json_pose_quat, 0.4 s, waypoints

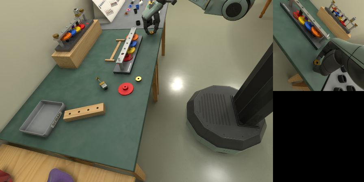R 593 -165 844, 0 0 -100, 94 34 0, 11, tips 20 35 149, 21 76 150, 8 54 75, -13 52 68. Base. Camera 450 665 1310, 24 -58 -78, -97 -20 -15
{"arm": {"position": [0.593, -0.165, 0.844], "rotation": [0.000, 0.574, 0.819, 0.000], "gripper": 0.011, "thumb": [0.020, 0.035, 0.149], "index": [0.021, 0.076, 0.150], "middle": [0.008, 0.054, 0.075], "ring": [-0.013, 0.052, 0.068]}, "base": [0.000, 0.000, 0.000]}

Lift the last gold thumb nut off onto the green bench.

{"arm": {"position": [0.593, -0.165, 0.840], "gripper": 0.000, "thumb": [0.021, 0.042, 0.147], "index": [0.022, 0.068, 0.148], "middle": [0.008, 0.053, 0.076], "ring": [-0.013, 0.051, 0.068]}, "base": [0.000, 0.000, -0.001]}
